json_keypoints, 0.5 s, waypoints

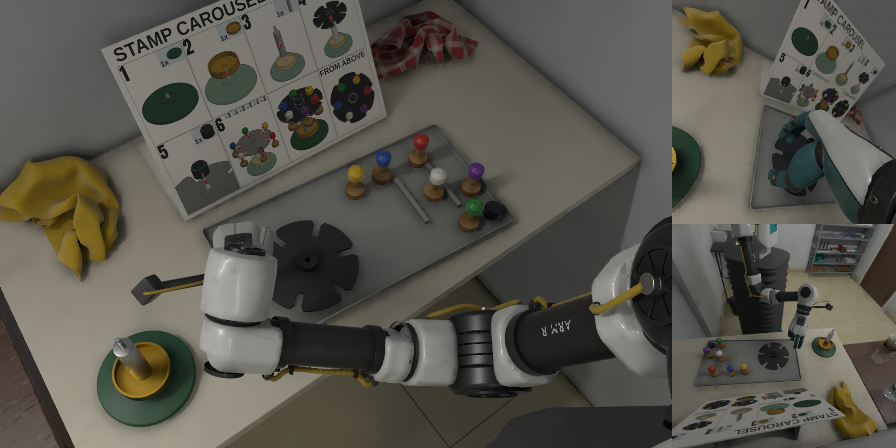R 410 -394 107, 0 0 -100, 15 -99 0, 50, tips 15 14 124, 23 79 126, 6 79 125, -10 40 66, -21 39 60. Base. Camera 294 -8 885, -3 -52 -85, -100 2 2
{"arm": {"points": [409.6, -393.7, 226.6, 404.6, -359.1, 106.6, 415.1, -428.5, 106.7], "thumb": [14.7, 14.0, 124.3], "index": [23.4, 79.1, 125.7], "middle": [6.1, 79.1, 125.1], "ring": [-9.7, 40.2, 66.0], "little": [-20.8, 38.7, 59.9]}, "base": [0.0, 0.0, 0.000]}

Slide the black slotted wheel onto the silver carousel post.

{"arm": {"points": [315.8, -465.8, 177.6, 309.9, -431.2, 57.7, 323.1, -499.8, 57.6], "thumb": [14.3, 13.7, 124.6], "index": [23.3, 79.0, 125.7], "middle": [6.1, 79.9, 125.0], "ring": [-9.7, 40.3, 66.0], "little": [-20.6, 38.6, 59.9]}, "base": [-0.1, -0.1, 0.000]}
